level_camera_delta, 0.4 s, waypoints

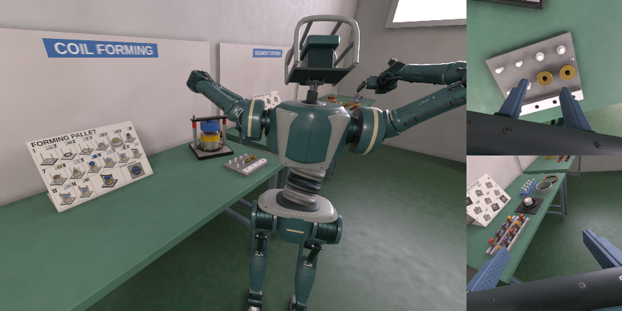R 690 154 1091, 20 47 86, 97 0 -22, 110. L 81 462 1152, 0 100 2, 95 0 32, 48. Base. Camera 599, 1 43 90, 100 -2 0

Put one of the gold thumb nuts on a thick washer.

R500500500 L514580481498497499500 B500500500
